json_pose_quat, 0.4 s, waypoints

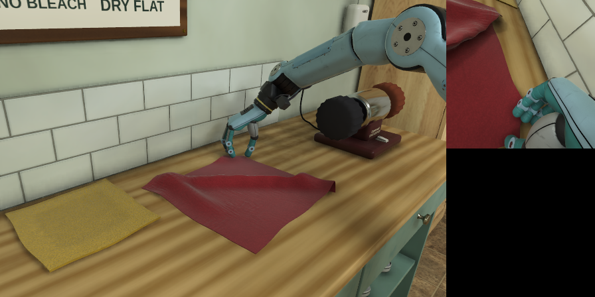R 665 -692 900, 1 0 -100, 100 9 1, 26, tips 15 26 125, 21 67 125, 4 67 125, -13 68 122, -28 70 109. Camera 710 195 1285, 0 -92 -39, -100 -2 3
{"arm": {"position": [0.665, -0.692, 0.900], "rotation": [0.002, 0.675, 0.738, 0.003], "gripper": 0.026, "thumb": [0.015, 0.026, 0.125], "index": [0.021, 0.067, 0.125], "middle": [0.004, 0.067, 0.125], "ring": [-0.013, 0.068, 0.122], "little": [-0.028, 0.070, 0.109]}}

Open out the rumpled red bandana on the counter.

{"arm": {"position": [0.665, -0.692, 0.896], "rotation": [0.001, 0.675, 0.738, 0.003], "little": [-0.029, 0.069, 0.110]}}
